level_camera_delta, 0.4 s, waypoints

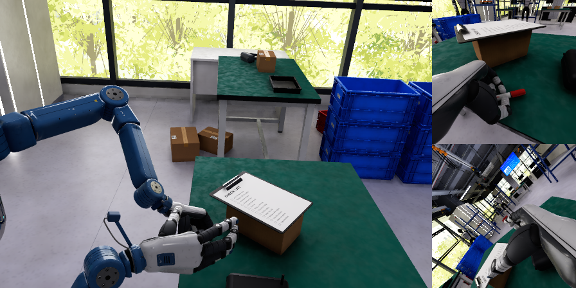R -7 612 739, 43 9 90, 90 -9 -42, 136, tips 21 -15 175, 30 148 177, 6 149 178, -18 150 173, -40 147 146. L -14 933 968, 33 84 -43, -80 0 -61, 1, tips 25 -48 155, 26 -80 157, 9 -61 97, -14 -57 87, -30 -57 78. Camera 938, 2 47 88, 100 -4 0

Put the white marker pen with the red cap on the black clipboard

R500500500500500500500 L500498500500500500499t500496498i500503498m500499497r499499498l500499498
